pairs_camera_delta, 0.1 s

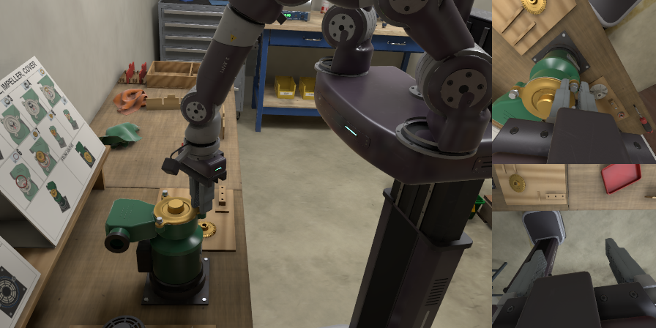R -1 -272 1143, -6 86 50, -23 -50 83, 94. L -93 83 867, -5 86 51, 71 39 -58, 17. Base. Camera 732, 6 -86 -50

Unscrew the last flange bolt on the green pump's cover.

R: position x=+0 y=+0 z=+0 | L: position x=+0 y=+0 z=+0 rotation rx=-1.1 ry=+14.3 rz=+8.2 | base forward=+0 left=+0 turn_left=+0.0
